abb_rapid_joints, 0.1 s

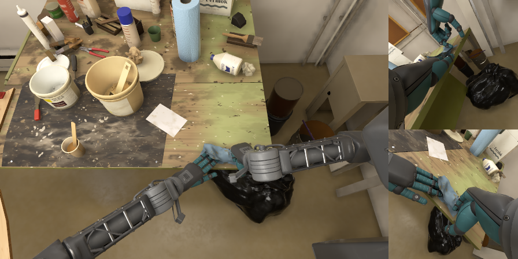R joints 60 17 -85 117 35 -97 85, 373 62 824, -17 -2 -98, 98 13 -17, 29, tips 15 16 124, 15 77 125, 7 43 74, -10 40 66. L joints 48 83 -90 132 30 -15 23, 369 209 764, 21 -11 -97, -56 80 -21, 31, tips 56 -104 74, 27 -144 96, 4 -155 100, -18 -145 98. Torso joints 360. Base. Camera 145 215 1587, 46 -3 -89, -13 -99 -4
T_ROB_R: MoveAbsJ [59.9,16.9,-85.3,116.8,35.1,-96.8,85.5], vmax, fine, tool0;
T_ROB_R: g_MoveTo 29.4;
T_ROB_R: Set_thumb [14.9,15.9,124.2];
T_ROB_R: Set_index [15.0,77.3,125.3];
T_ROB_R: Set_middle [6.5,43.2,74.1];
T_ROB_R: Set_ring [-10.0,40.2,66.4];
T_ROB_L: MoveAbsJ [47.5,83.1,-90.3,131.7,29.7,-15.4,22.6], vmax, fine, tool0;
T_ROB_L: g_MoveTo 30.6;
T_ROB_L: Set_thumb [55.8,-104.0,74.2];
T_ROB_L: Set_index [26.8,-144.3,95.6];
T_ROB_L: Set_middle [4.4,-154.8,100.1];
T_ROB_L: Set_ring [-17.7,-144.7,97.7];
Set_torso [359.6];
Set_base [0.0,0.0,0.0];

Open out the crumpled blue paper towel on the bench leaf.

T_ROB_R: MoveAbsJ [59.7,16.8,-85.5,117.3,35.0,-97.3,85.9], vmax, fine, tool0;
T_ROB_R: Set_thumb [15.0,15.9,124.2];
T_ROB_R: Set_index [15.0,77.5,125.3];
T_ROB_R: Set_ring [-10.0,40.2,66.5];
T_ROB_L: MoveAbsJ [48.5,81.6,-91.7,131.3,33.1,-21.4,19.8], vmax, fine, tool0;
T_ROB_L: g_MoveTo 15.8;
T_ROB_L: Set_index [28.8,-128.4,110.5];
T_ROB_L: Set_middle [5.2,-125.9,123.4];
T_ROB_L: Set_ring [-17.6,-144.2,98.2];
Set_torso [358.7];
Set_base [-0.1,0.1,0.0];
